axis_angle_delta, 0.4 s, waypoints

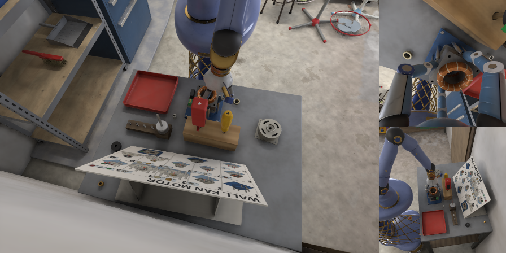R 394 105 88, 0 -6 -100, 0 -100 6, 67, tips 0 -21 144, 47 24 146, -46 24 146. Base. Camera 800 142 688, -41 -14 -90, -23 97 -5

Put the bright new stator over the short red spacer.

position: -0.1 0.3 -1.5; rotation: 0.09 -0.87 0.49 0.1; gripper: 5.2; thumb: 0.0 0.7 -0.3; index: -5.0 -1.1 -1.7; middle: 5.0 -1.0 -1.8
base: 0.0 0.0 0.0
